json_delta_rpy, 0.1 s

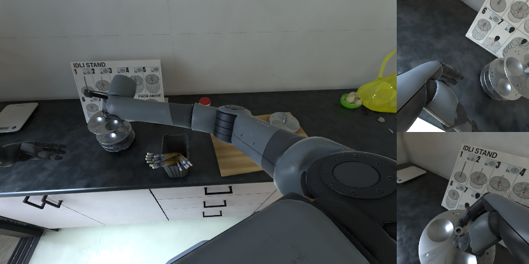R 714 89 177, 0 50 -87, 100 -8 -5, 4, tips 17 30 123, 24 57 125, 6 45 64, -14 43 56. L 625 273 149, -22 -79 -57, -81 -18 56, 96, tips 17 13 122, 29 -106 123, 6 -107 125, -18 -107 121. Camera 119 -34 653, 57 -28 -77, -44 -90 0

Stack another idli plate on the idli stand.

{"right": {"position": {"x": -0.1, "y": 0.1, "z": -2.9}, "rotation": {"roll": 0.0, "pitch": 0.0, "yaw": 0.7}, "grip": 0.00}}
